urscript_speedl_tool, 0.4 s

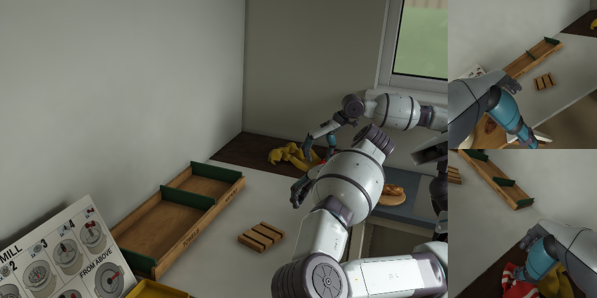R 404 868 1880, 0 100 0, -100 0 7, 51, tips 21 23 153, 30 94 155, 6 94 155. L 287 714 1218, 1 100 0, 88 -1 -48, 119, tips 21 14 152, 30 -130 154, 6 -130 154. Base. Camera 1803, 1 41 91, 100 -1 0

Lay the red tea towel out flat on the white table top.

speedl(in_tool([-0.004, 0.003, 0.053, 0.00, 0.00, 0.00]), a=5) # right
rq_move(146) # right
set_thumb([0.000, 0.000, 0.000]) # right
set_index([0.000, 0.000, 0.000]) # right
set_middle([0.000, 0.000, 0.000]) # right
speedl(in_tool([0.000, 0.000, 0.000, 0.00, 0.00, 0.00]), a=5) # left
rq_move(0) # left
set_thumb([0.000, 0.000, 0.000]) # left
set_index([0.000, 0.000, 0.000]) # left
set_middle([0.000, 0.000, 0.000]) # left
set_base([0.000, 0.000, 0.000])
